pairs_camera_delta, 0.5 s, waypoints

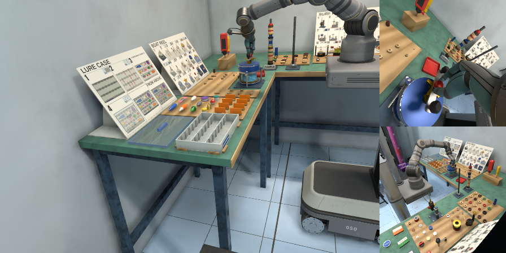R 309 -369 1371, 10 90 41, 54 -40 74, 7, tips 11 25 105, 13 52 105, 6 38 53. Base. Camera 1223, -11 -90 -42

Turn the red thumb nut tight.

position x=-1 y=+0 z=-2 rotation rx=+0.9 ry=+8.3 rz=+3.1 grip=-7 thumb thumb_x=+5 thumb_y=+15 thumb_z=-4 index index_x=+1 index_y=-13 index_z=-4 middle middle_x=+0 middle_y=+0 middle_z=+0 | base forward=+0 left=+0 turn_left=+0.0
